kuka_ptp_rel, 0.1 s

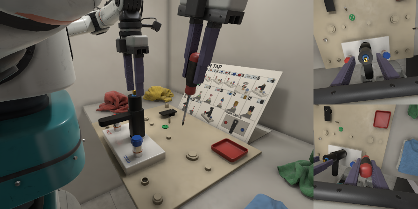R joints 115 42 -91 109 -62 88 -111, 395 -111 303, 0 21 -98, 0 -98 -21, 29. L joints 102 34 -84 122 105 -95 90, 335 98 229, 0 0 -100, 0 -100 0, 64. Torso joints 355. Base. Camera 117 -397 382, 49 79 -36, 85 -53 -2

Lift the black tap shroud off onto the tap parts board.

R: GRIP(0.3)
L: PTP_REL {A1 -0.23, A2 -0.08, A3 -0.19, A4 0.03, A5 -0.32, A6 0.18, A7 0.05}
